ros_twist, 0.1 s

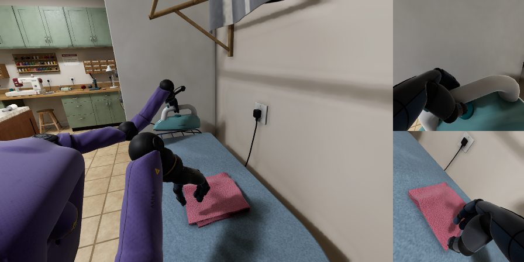R 592 -97 950, -1 0 -100, 99 17 -1, 26, tips 16 19 105, 26 61 106, 7 61 106. L 686 585 1016, 35 8 -94, 17 -98 -2, 7, tips 16 -26 105, 26 -48 106, 7 -48 106. Camera 508 -491 1295, 25 90 -36, 96 -28 -4

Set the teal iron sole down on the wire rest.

right_twist: {linear: {x: 0.000, y: 0.000, z: 0.000}, angular: {x: 0.00, y: 0.00, z: 0.00}}
right_gripper: {position: 0.026}
right_thumb: {thumb_x: 0.000, thumb_y: 0.000, thumb_z: 0.000}
right_index: {index_x: 0.000, index_y: 0.000, index_z: 0.000}
right_middle: {middle_x: 0.000, middle_y: 0.000, middle_z: 0.000}
left_twist: {linear: {x: 0.000, y: 0.006, z: -0.008}, angular: {x: 0.00, y: 0.00, z: 0.00}}
left_gripper: {position: 0.000}
left_thumb: {thumb_x: 0.000, thumb_y: 0.000, thumb_z: 0.000}
left_index: {index_x: 0.000, index_y: 0.000, index_z: 0.000}
left_middle: {middle_x: 0.000, middle_y: 0.000, middle_z: 0.000}
